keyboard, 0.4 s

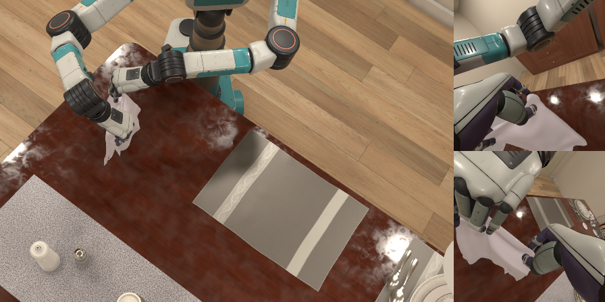R -153 1350 646, -22 98 0, 98 22 0, 0, tips 18 47 120, 21 62 122, 4 54 123, -13 54 120, -28 56 107. L -147 1350 780, -21 98 0, 98 21 -1, 7, tips 17 -44 121, 21 -80 124, 4 -52 125, -13 -61 120, -28 -62 108. Camera 1557, 11 91 40, 99 -12 0

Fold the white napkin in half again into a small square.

R> d14 f14 L> d15 f15 x7
